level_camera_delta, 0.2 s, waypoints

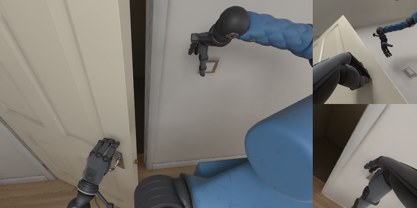R 168 415 556, 0 100 0, -13 0 99, 96, tips 17 -13 122, 29 106 124, 6 107 125, -18 107 121. L -110 618 330, 37 17 91, -7 99 -16, 0, tips 16 -48 122, 24 -53 124, 6 -51 124, -13 -52 121. Camera 1777, 4 76 65, 100 -5 0

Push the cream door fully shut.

R500500500500500500500 L503500507500498500500t507467479i498523488m500512494r500500500
